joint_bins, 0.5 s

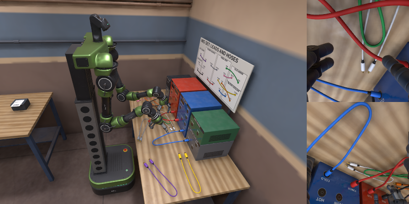R joints 14 -13 140 -4 -84 -148, 421 -275 182, 20 24 -95, -76 65 0, 126, tips 0 -75 146, 12 74 146, -12 74 147. L joints -30 11 104 -20 -79 -137, 536 -17 123, 4 -16 -99, 98 21 0, 69, tips 0 44 145, 12 -42 146, -12 -42 147. Torso joints 631. Base. Camera 158 -1172 1061, 19 80 -56, 98 -20 4

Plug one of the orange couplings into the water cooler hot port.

128 128 128 128 128 128 254 128 128 128 128 128 128 128 128 128 128 128 129 129 128 126 162 128 135 130 128 120 130 128 120 129 128 128 128 128
